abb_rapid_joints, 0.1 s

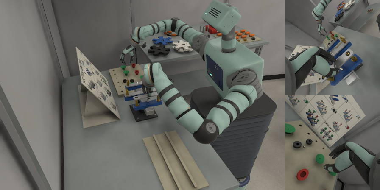R joints 55 95 -38 109 100 -66 47, 537 -380 89, 0 0 -100, 99 12 0, 27, tips 13 20 104, 18 60 106, 3 59 105. L joints 75 51 -31 103 128 -101 13, 496 90 150, 2 -3 -100, -14 99 -4, 19, tips 12 -24 104, 18 -55 105, 3 -56 105. Torso joints 179. Base. Camera 656 911 750, -13 -80 -58, -98 18 -3
T_ROB_R: MoveAbsJ [54.7,95.5,-37.6,108.7,99.8,-66.2,46.5], vmax, fine, tool0;
T_ROB_R: g_MoveTo 27.5;
T_ROB_R: Set_thumb [12.6,19.6,104.4];
T_ROB_R: Set_index [17.6,60.0,105.7];
T_ROB_R: Set_middle [3.3,59.4,104.9];
T_ROB_L: MoveAbsJ [75.4,51.1,-30.7,103.3,128.2,-101.2,13.3], vmax, fine, tool0;
T_ROB_L: g_MoveTo 19.1;
T_ROB_L: Set_thumb [11.7,-23.5,104.1];
T_ROB_L: Set_index [18.0,-54.9,105.1];
T_ROB_L: Set_middle [3.3,-55.6,105.0];
Set_torso [179.4];
Set_base [0.0,0.0,0.0];

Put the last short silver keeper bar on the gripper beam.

T_ROB_R: g_MoveTo 27.3;
T_ROB_R: Set_thumb [12.8,19.4,104.5];
T_ROB_L: MoveAbsJ [74.7,51.1,-30.7,103.7,127.4,-100.7,13.3], vmax, fine, tool0;
T_ROB_L: g_MoveTo 4.3;
T_ROB_L: Set_thumb [12.6,-37.5,100.2];
T_ROB_L: Set_index [17.5,-45.4,102.2];
T_ROB_L: Set_middle [3.4,-50.0,103.2];
Set_base [0.1,-0.2,0.0];
